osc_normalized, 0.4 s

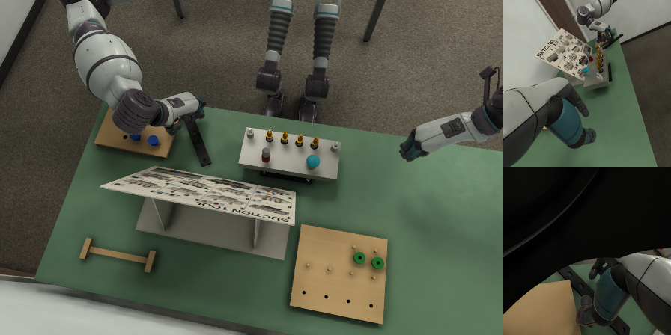R 595 -280 827, 0 0 -100, -76 65 0, 25, tips 24 27 134, 25 89 135, 9 54 93. L 629 352 941, 0 0 -100, -43 90 0, 17, tips 21 -32 153, 23 -84 155, 8 -55 93. Base. Camera 1053 36 1772, -35 -10 -93, -19 98 -3

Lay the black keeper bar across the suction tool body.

[-0.242, -0.126, 0.001, -0.007, -0.003, -0.215, 0.59, 0.000, 0.000, 0.000, 0.000, 0.000, 0.000, 0.000, 0.000, 0.000, 0.000, 0.000, 0.000, 0.000, 0.000, 0.000, 0.72, 0.000, 0.000, 0.000, 0.000, 0.000, 0.000, 0.000, 0.000, 0.000, 0.000, 0.000, 0.000]
